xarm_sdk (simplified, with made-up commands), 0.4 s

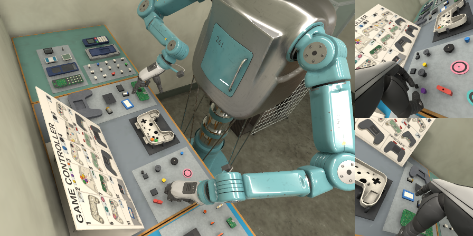R 329 -161 69, 0 1 -100, 95 -31 0, 72, tips 15 -12 123, 15 105 124, 6 44 74. L 439 285 26, 0 0 -100, -72 70 0, 6, tips 17 -32 106, 18 -62 108, 6 -43 74. Base. Camera 687 462 756, -44 -49 -76, -84 52 15
right.set_servo_cartesian([329.4, -161.1, 68.6, -180.0, -0.4, 71.8])
right.set_gripper_position(637)
right.move_thumb(15.2, -12.3, 123.0)
right.move_index(15.1, 105.5, 123.7)
right.move_middle(6.1, 43.9, 74.5)
left.set_servo_cartesian([438.6, 284.7, 25.5, 180.0, 0.0, -134.2])
left.set_gripper_position(49)
left.move_thumb(17.2, -32.2, 106.2)
left.move_index(18.1, -62.0, 107.7)
left.move_middle(6.4, -43.3, 73.8)
base.move(0.0, 0.0, 0.0)

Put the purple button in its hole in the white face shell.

right.move_thumb(15.0, -11.9, 123.1)
right.move_index(15.0, 105.7, 124.2)
right.move_middle(6.1, 43.9, 74.4)
left.set_servo_cartesian([431.7, 278.5, 5.7, 179.9, 0.0, -134.2])
left.set_gripper_position(61)
left.move_thumb(17.2, -31.6, 106.3)
left.move_index(17.1, -63.0, 107.7)
left.move_middle(6.4, -43.4, 73.6)
base.move(-0.2, 0.2, 0.0)
